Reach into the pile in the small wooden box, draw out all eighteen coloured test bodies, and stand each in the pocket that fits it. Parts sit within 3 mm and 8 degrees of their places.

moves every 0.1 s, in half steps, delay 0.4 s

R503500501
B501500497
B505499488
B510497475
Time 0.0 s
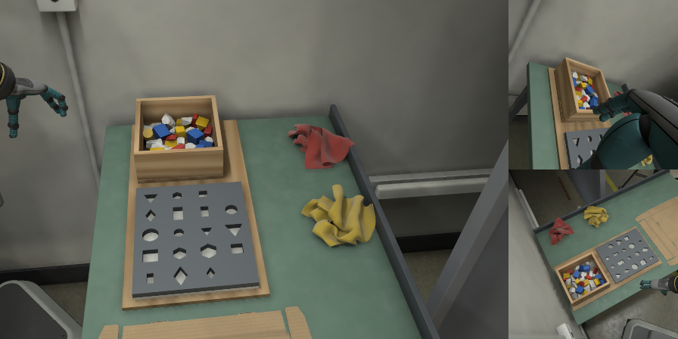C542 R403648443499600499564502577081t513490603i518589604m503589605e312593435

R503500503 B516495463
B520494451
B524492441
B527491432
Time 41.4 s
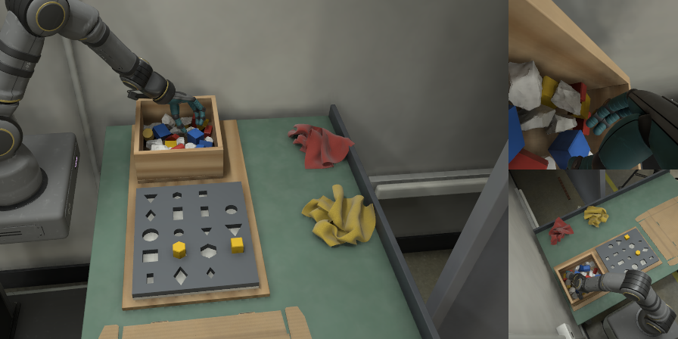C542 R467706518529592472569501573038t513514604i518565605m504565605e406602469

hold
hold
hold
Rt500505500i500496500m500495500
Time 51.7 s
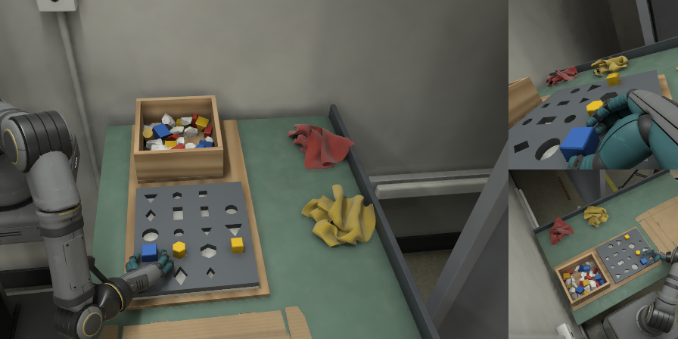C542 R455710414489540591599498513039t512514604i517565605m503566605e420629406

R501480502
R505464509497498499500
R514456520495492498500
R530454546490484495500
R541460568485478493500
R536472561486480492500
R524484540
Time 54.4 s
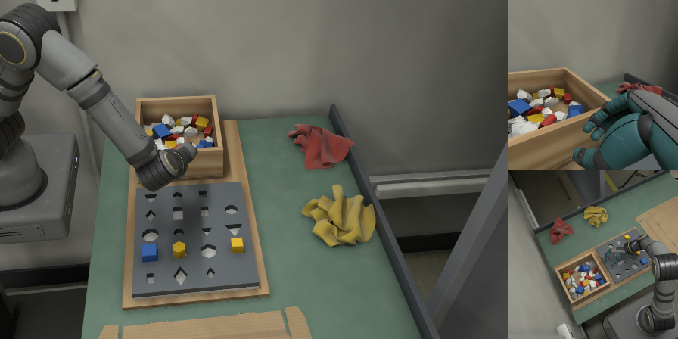C542 R463690469463579550572490569020t513523604i518556605m503557605e411601439

R487500607484464474500
R490504609486464473500
R491508612488464473500
R494516614489466472500
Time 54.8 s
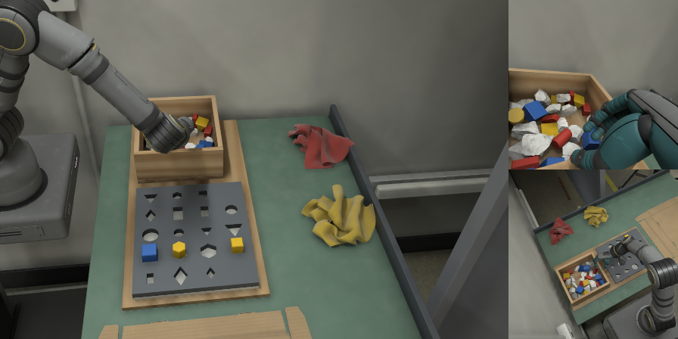C542 R460688484466588534557491582022t513522604i518557605m503557605e407598445

R496540598491472476500
R499562575493478481500e541528536
R500558545
R500538522
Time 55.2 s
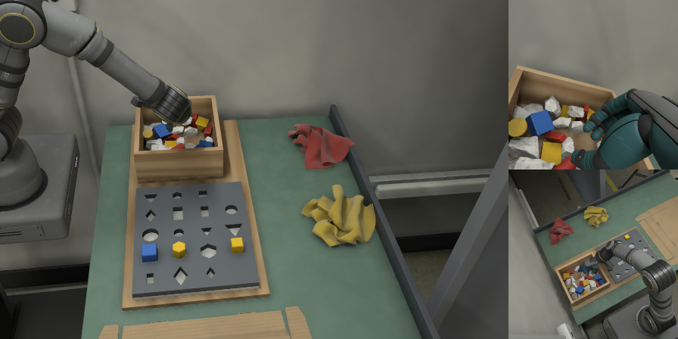C542 R459689501473594520539491592023t513522604i518557605m503557605e406598450

hold
hold
hold
hold
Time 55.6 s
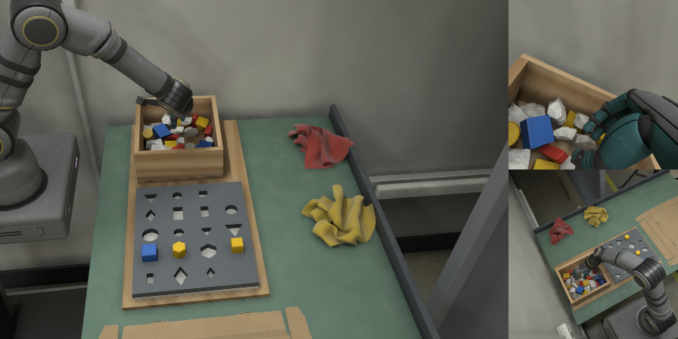C542 R459697512480597514527492596023t513522604i518557605m503557605e411601455

hold
hold
hold
R504498499
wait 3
R499500498
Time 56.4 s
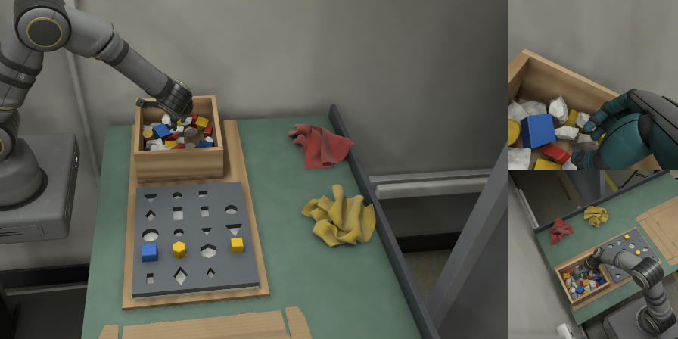C542 R459699513481597514527491596023t513522604i518557605m503557605e412602456

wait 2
R497512499502500499500
R494524500503500501500
R489540500505500502500
R489548500
R489548500
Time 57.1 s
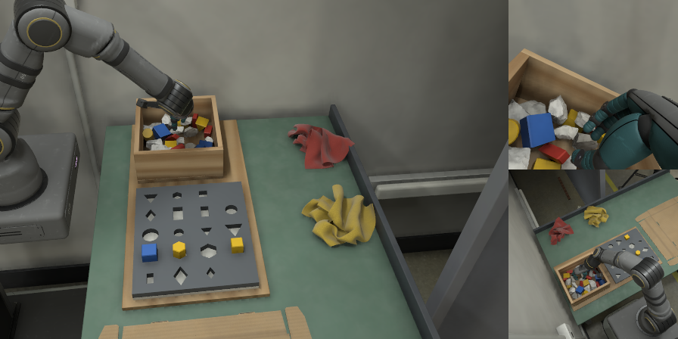C542 R459699512481597514527491596023t513522604i518557605m503557605e412602456

R490542502
R490534502
R492524501
R496516500
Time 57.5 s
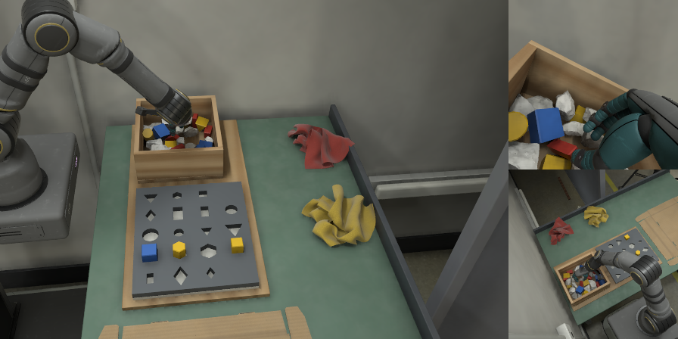C542 R458704513480597516526490596023t513522604i518557605m503557605e415604456

hold
hold
hold
Rt500501501i500498500m500497500
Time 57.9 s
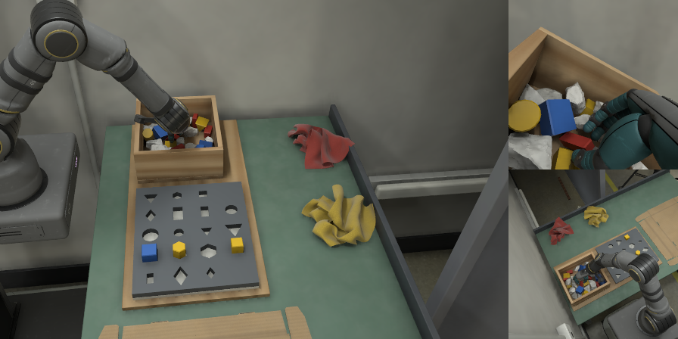C542 R456709513480597516527489596022t513522604i518557605m503557605e418607456

Rt500503501i500496500m500495500
Ri500496500m500495500
Rt500504500i500495500m500495500
Rt499504500i500495500m500495500
Rt499499500i500499500m500499500
Rt499503499i500498499m500499499
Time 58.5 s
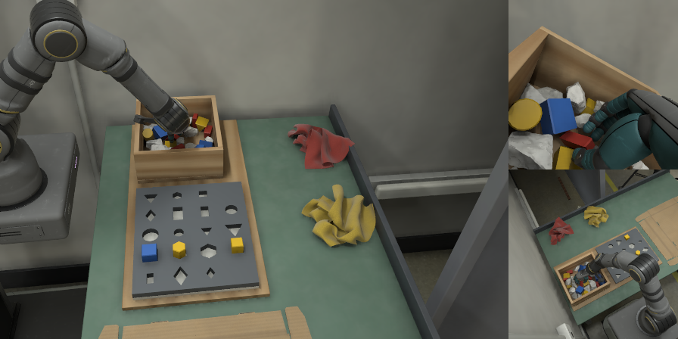C542 R456709513480597516527490596019t513523604i518555605m503554605e418606456

Rt500507498i500495498m500498498
Rt500509497i500494498m500497498
hold
Ri499493498m500496499
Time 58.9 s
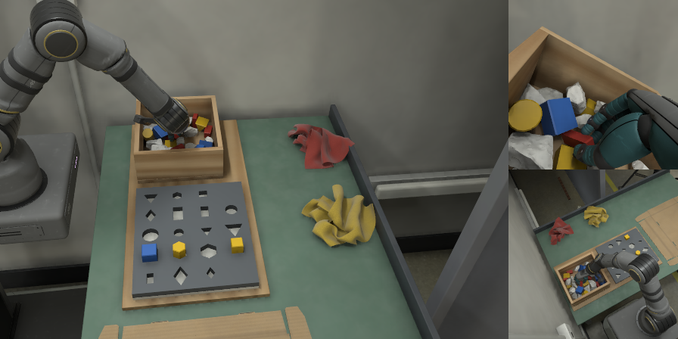C542 R456710513480597516526490596012t514527604i518552606m503551606e419607456

hold
hold
R501498497
R503488497
R509470495
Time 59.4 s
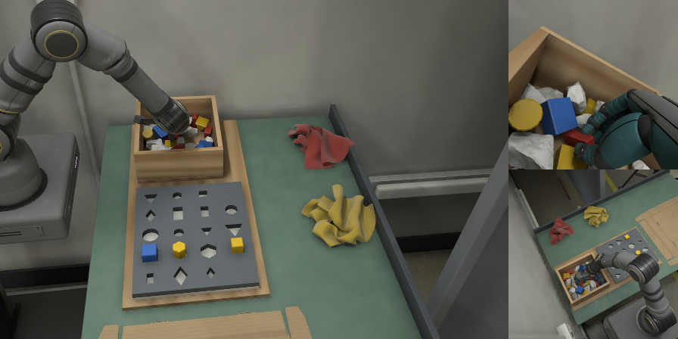C542 R456710513480597516527489596010t514529604i518552605m503551605e419607456

R514448492
R518426491
R522414490501504497500
R537418480498512490500
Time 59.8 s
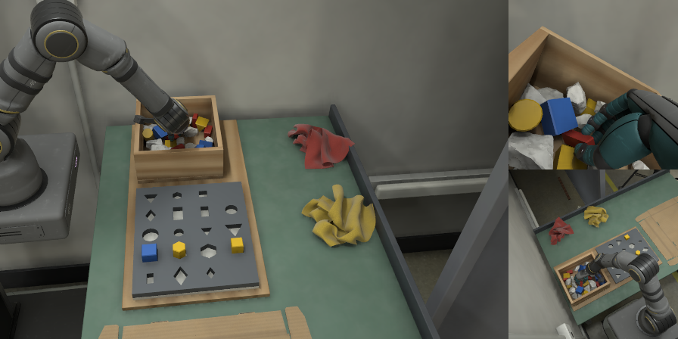C542 R456710513480597516526489596010t514528604i517551605m503550605e418607456

R555430471497522482500
R569448461495530476500
R573458455496536474500
R571464450494538472500
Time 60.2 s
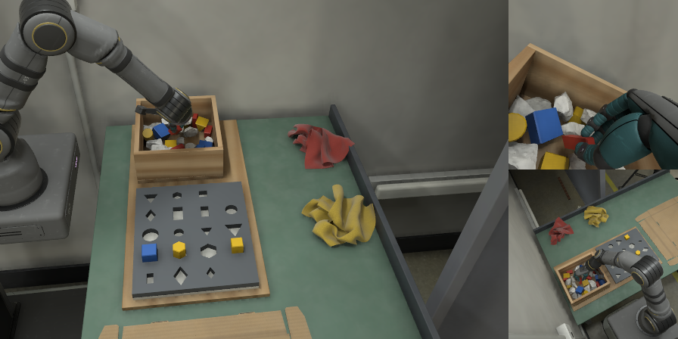C542 R458702512480597516527489596008t514529603i517549605m503550605e414603455

R569464444494540472500
R567466440490540474500
R569466433491540476500t499507498i500497499m501496498
R567468428490540478500
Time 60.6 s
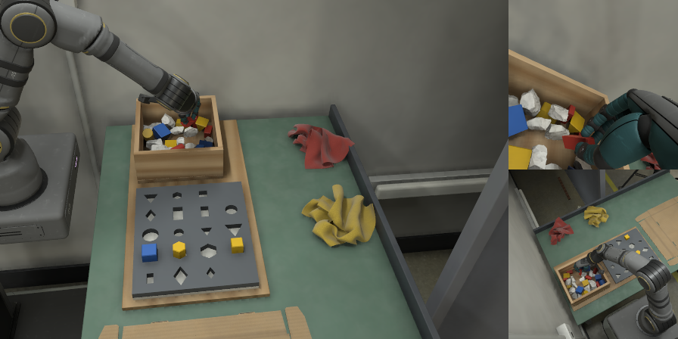C542 R468691507493598516538487592007t514529603i517549605m503550605e407599453

R565470422490542478500
R558472416488542481500
R553474414487542482500
R551476408485544484500
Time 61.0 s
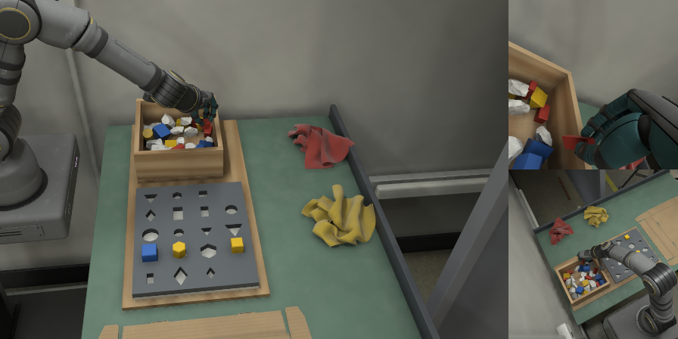C542 R479686498510599512555484582007t514530603i517549605m503550605e403596451

R549480403486544486500
R547482397485546489500
R542486396485544493500
R533490406485540495500
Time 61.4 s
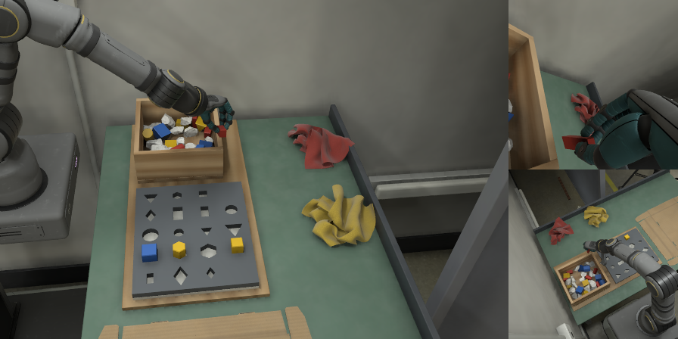C542 R489681486522597503570482569007t514530603i518549605m504550605e400595450

R522494417489536498500
R516500428491532499500e502500516
R512504436492528501500e502504540
R512504440490526502500e506506560
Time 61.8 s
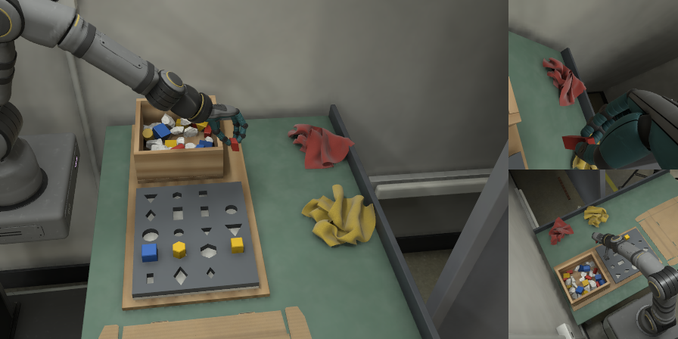C542 R496679471528596490583482553007t514530603i518549605m504550605e399594449

R510502441490524502500e506510566
R509502439490526502500
R509508428489530504500
R509514417488536507500
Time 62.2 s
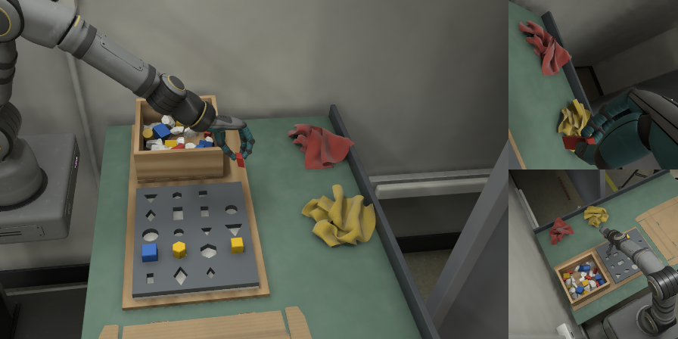C542 R499678458525595480591483537007t514530603i518549605m504550605e399595450

R502520409485540510500
R496522403485544512500
R487526404484544515500
R484532406485544516500
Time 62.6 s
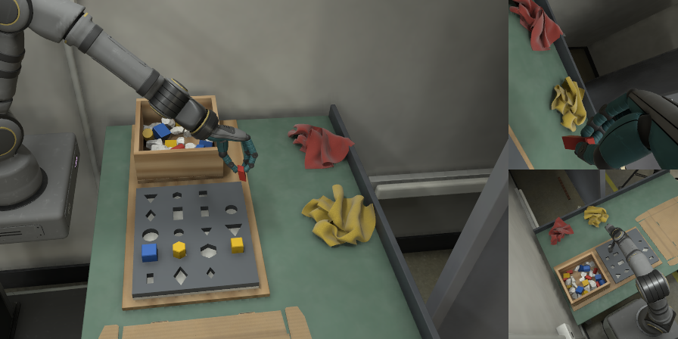C542 R500680449521594472596487526007t514530603i518549605m504550605e400597461

R481538409486542520500
R475542411487542522500
R470546415490542523500
R466550421490540525500
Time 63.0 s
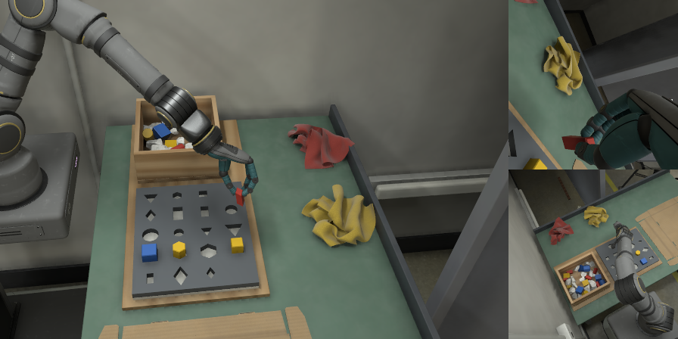C542 R500683434507592462600494505007t514530603i518549605m504550605e406606477

R463552424491540527500m500495498
R462552429493536526500
R470556443495528521500
R479560461497518514500e534556494
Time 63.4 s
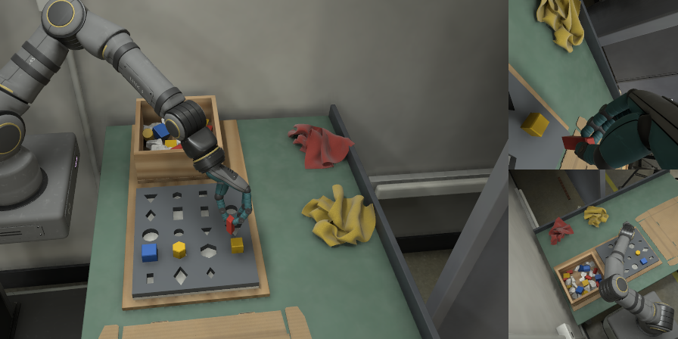C542 R496689421488589457598505483007t514530603i518549605m504550605e415619486

R488556481
R495548493
R500532500
R500518500
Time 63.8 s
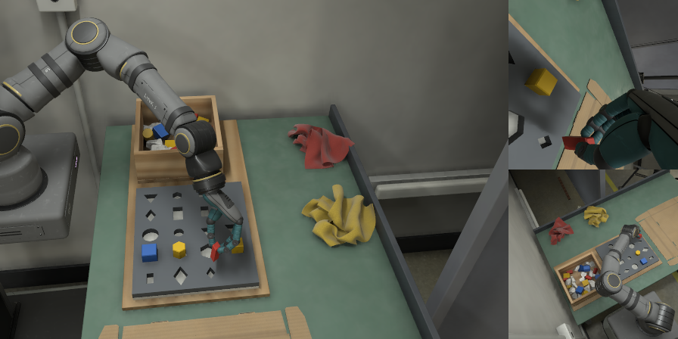C542 R490697410468585457592516464007t514530603i518549604m503550605e423631487

hold
hold
hold
hold
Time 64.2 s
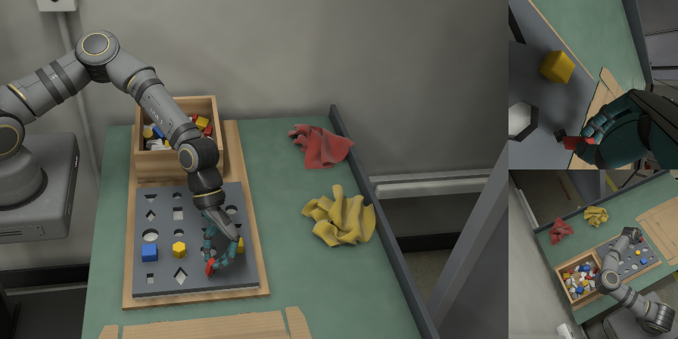C542 R488705408463583458590519460007t514530603i517548604m503550605e426637486

hold
R500494500503494497500
R498490501506488493500
R494488500511482489500
R494488500514476486500
R491492499517474483500
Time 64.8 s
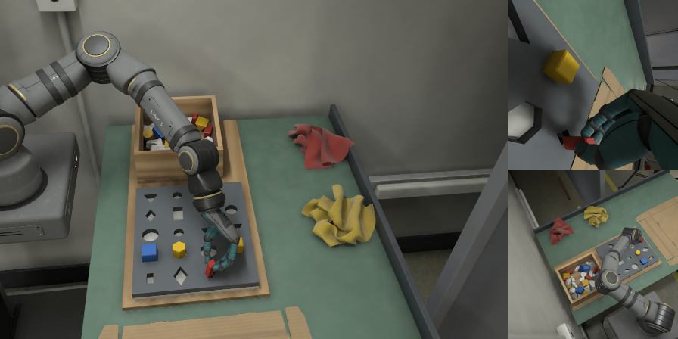C542 R488706407464583458590519460007t514530603i517548604m503550605e426637486

R491496499517472483500
R492500501517474483500
R494498500513476484500
R498496501
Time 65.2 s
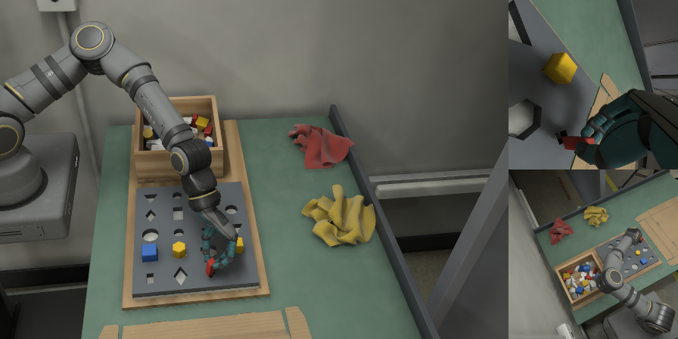C542 R488705408471586459593517468007t514530603i517548604m503550605e424629483

R500492500504490494500
hold
hold
Rt498506498m500494497
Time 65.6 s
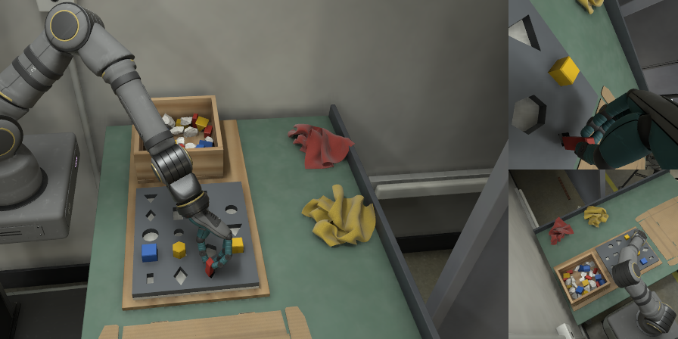C542 R487705408484592464598510483007t514530603i517548604m503550605e420612467

hold
hold
hold
hold
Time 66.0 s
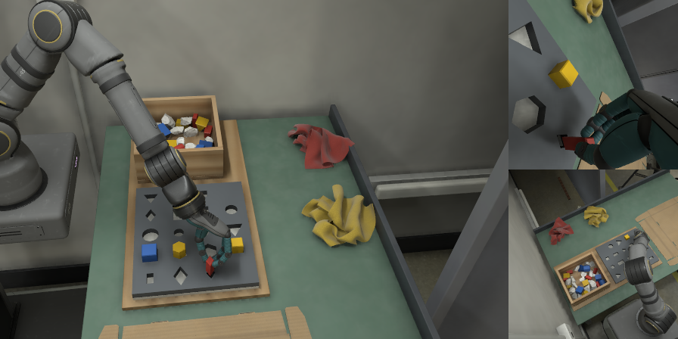C542 R487704408488593465599508487007t514530603i517548604m503550605e418607460

hold
R499502498
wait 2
R500500500
hold
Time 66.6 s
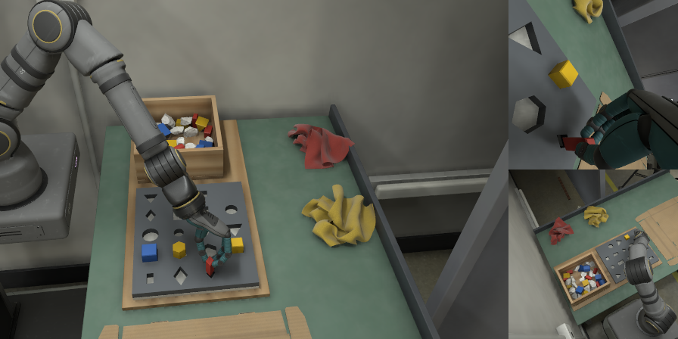C542 R487704408488593465599508487007t513530603i517548604m503550605e418607460

hold
R500502500502498499500
R500504500504496499500
R502506499
R502506499503496497500e493488460
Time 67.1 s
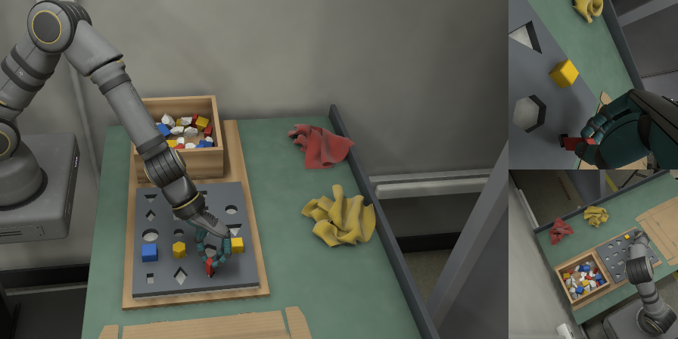C542 R487705408488593465599508487007t513530603i517548604m503550605e418607460

hold
hold
hold
R502498499502500499500
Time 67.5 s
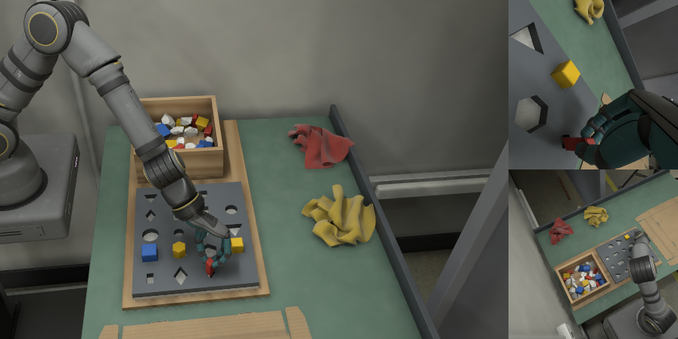C542 R487705408489593466599508489007t513530603i517548604m503550605e418606456

Re499500496
hold
R500500500
hold
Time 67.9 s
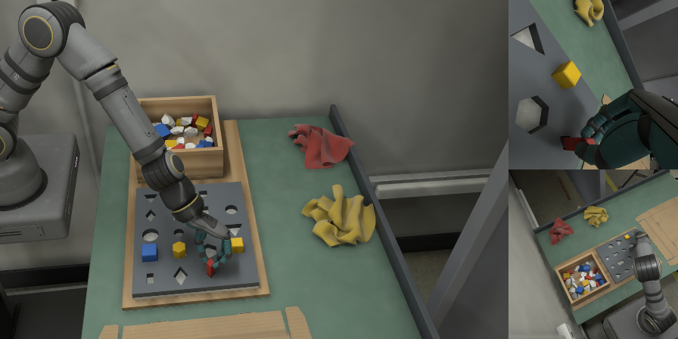C542 R487706408490594467599507490007t513530603i517548604m503550605e417605453

hold
hold
R499504498e500498487
R501508497e499496475
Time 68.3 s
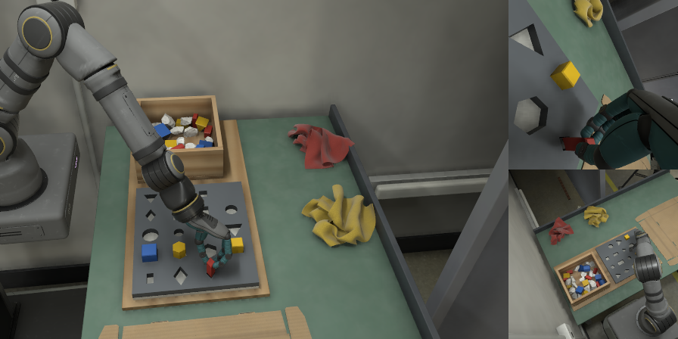C542 R487706408491594467599506490007t513530603i517548604m503550605e417605453

R501510497501500502500e499496464
R502512499e499496462
R500512500
R500512500e498500467
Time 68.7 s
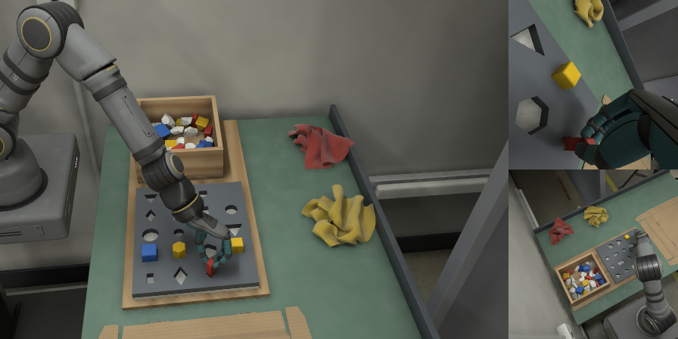C542 R487706408491594467599506490007t513530603i517548604m503550605e417605452

R500510500
R501508502
hold
hold
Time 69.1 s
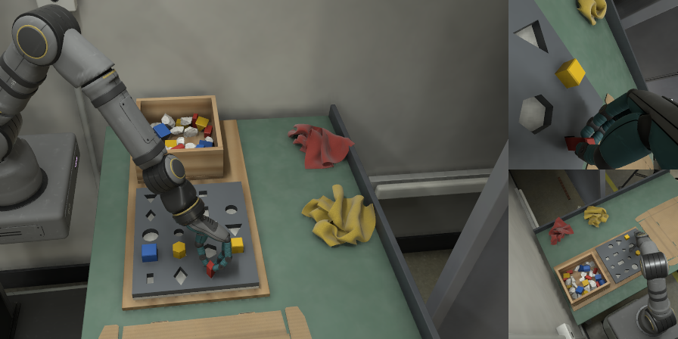C542 R487708408489594468599508490007t513530603i517548604m503550605e417604447

R500502500
hold
hold
hold
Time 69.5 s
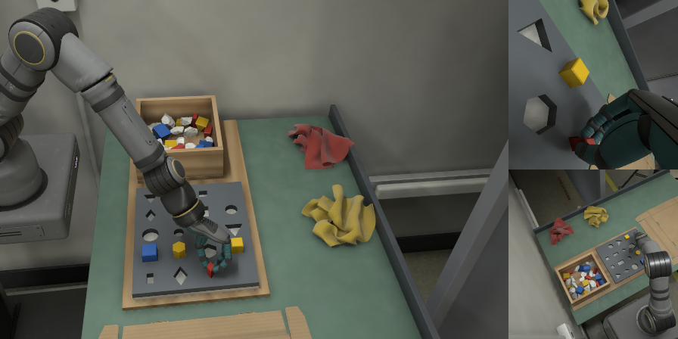C542 R487709408490594468599507490007t513530603i517548604m503550605e417604443

Rt499505499i500499500m501496498
Rt500502500m500498500
Rt500499500i500501500m500501500
Ri500502500m500501500
